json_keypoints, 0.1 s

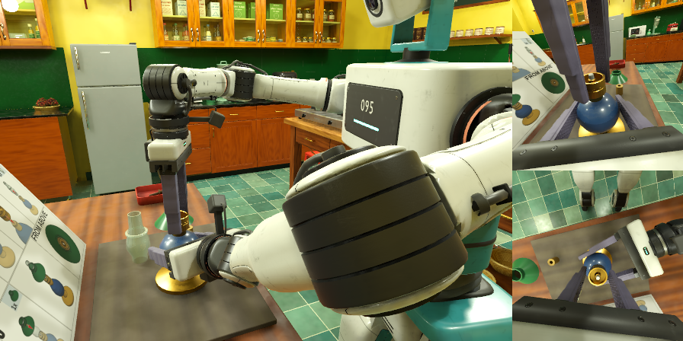R 492 -45 144, 0 1 -100, 13 99 1, 53. L 503 -63 77, 47 -81 -34, -86 -50 0, 85. Base. Camera 414 558 435, -12 -94 -31, -99 13 -1
{"right": {"points": [492.4, -46.2, 263.5, 487.4, -81.6, 143.3, 497.0, -9.2, 143.7]}, "left": {"points": [446.6, 34.6, 118.1, 457.7, -89.5, 77.4, 548.8, -36.3, 76.9]}, "base": [0.0, 0.0, 0.000]}

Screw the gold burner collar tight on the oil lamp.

{"right": {"points": [491.8, -45.4, 263.4, 504.1, -79.8, 143.4, 480.3, -10.7, 143.3]}, "left": {"points": [446.7, 34.4, 118.3, 461.9, -87.2, 77.3, 544.8, -38.9, 77.1]}}
